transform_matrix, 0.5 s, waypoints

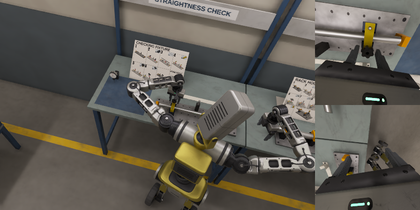R 370 -282 200, 0 0 -100, -80 -60 0, 100. L 342 304 105, 0 0 -100, -19 98 0, 47. Base. Camera -634 -30 1348, 56 26 -79, 52 -85 8
right matrix: 0.599 -0.800 -0.003 0.370 -0.800 -0.599 0.001 -0.282 -0.003 0.002 -1.000 0.200; gripper: 0.100
left matrix: -0.982 -0.187 -0.003 0.342 -0.187 0.982 0.002 0.304 0.002 0.003 -1.000 0.105; gripper: 0.047
base: 0.000 0.000 0.000

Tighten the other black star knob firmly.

left matrix: -0.412 -0.911 0.000 0.342 -0.911 0.412 0.003 0.304 -0.003 0.001 -1.000 0.105
